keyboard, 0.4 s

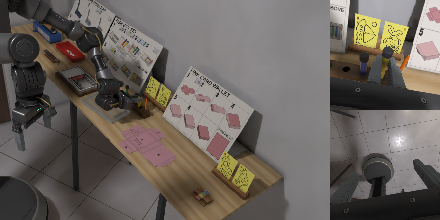R -303 795 877, 0 100 0, -39 0 -92, 110. L -4 1132 1591, 74 26 61, 64 0 -77, 14. Base. Camera 1226, 7 60 80, 99 -11 0

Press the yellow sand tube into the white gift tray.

L> a38 r2 w5 k5 e1 j4 x14
